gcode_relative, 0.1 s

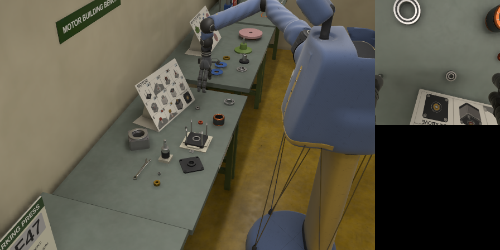R 602 -474 166, -1 4 -100, 19 98 4, 152, tips 0 -92 177, 15 90 178, -15 90 178. Base. Camera 416 1676 1319, 11 -82 -56, -99 -14 0

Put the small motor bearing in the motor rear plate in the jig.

G91 G1 X-0.1 Y0.3 Z1.2 A-0.7 B-0.1 C0.4 S152.3
